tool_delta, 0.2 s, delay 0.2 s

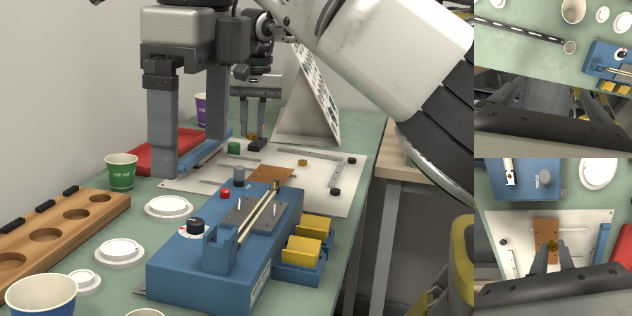R 42 305 1083, 0 100 0, -100 0 10, 20. L -34 149 477, 0 100 0, 31 0 95, 110. Base. Camera 1261, 1 32 95, 100 -4 0

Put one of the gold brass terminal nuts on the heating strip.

R575471502500500494480 L500500500 B500500500
